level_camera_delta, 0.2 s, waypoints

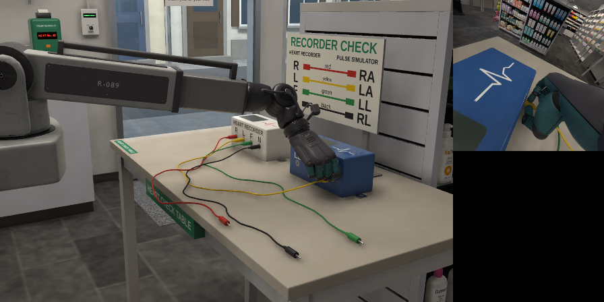R 241 398 1133, 23 97 12, 45 0 -89, 0, tips 15 38 104, 19 56 103, 7 33 70, -8 29 64, -17 31 57. Base. Camera 1270, 0 27 96, 100 0 0

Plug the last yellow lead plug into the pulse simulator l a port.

R499502501500500500500t501500500i500500501m500500500r500499500l501500501 B500500500
